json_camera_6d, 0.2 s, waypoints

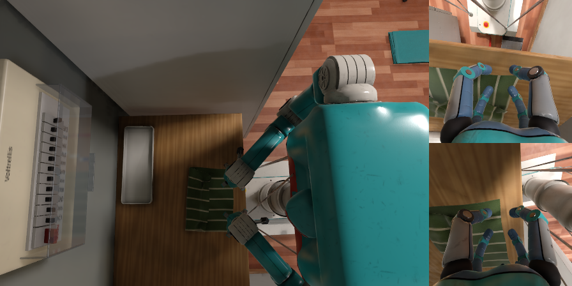R 73 130 1074, -2 18 98, 58 80 -13, 44, tips 0 -29 123, 29 0 123, 0 29 123, -29 0 123. L 79 291 1044, -3 18 98, 81 58 -9, 44, tips 0 29 123, 28 0 123, 0 -29 123, -28 0 123. Base. Camera 1111, 0 -18 -98
{"right": {"position": [0.073, 0.130, 1.074], "rotation": [0.812, -0.571, 0.121, 0.583, 0.802, -0.130], "gripper": 0.044, "thumb": [0.000, -0.029, 0.123], "index": [0.029, 0.000, 0.123], "middle": [0.000, 0.029, 0.123], "ring": [-0.029, 0.000, 0.123]}, "left": {"position": [0.079, 0.291, 1.044], "rotation": [0.590, -0.790, 0.164, 0.807, 0.585, -0.087], "gripper": 0.044, "thumb": [0.000, 0.029, 0.123], "index": [0.028, 0.000, 0.123], "middle": [0.000, -0.029, 0.123], "ring": [-0.028, 0.000, 0.123]}, "base": [0.000, 0.000, 0.000]}

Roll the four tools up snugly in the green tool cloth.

{"right": {"position": [0.073, 0.132, 1.088], "rotation": [0.812, -0.572, 0.114, 0.583, 0.800, -0.140], "gripper": 0.044, "thumb": [0.000, -0.029, 0.123], "index": [0.029, 0.000, 0.123], "middle": [0.000, 0.029, 0.123], "ring": [-0.029, 0.000, 0.124]}, "left": {"position": [0.079, 0.292, 1.059], "rotation": [0.590, -0.792, 0.155, 0.807, 0.583, -0.094], "gripper": 0.044, "thumb": [0.000, 0.028, 0.123], "index": [0.028, 0.000, 0.123], "middle": [0.000, -0.029, 0.123], "ring": [-0.029, 0.000, 0.123]}, "base": [0.000, 0.000, -0.001]}
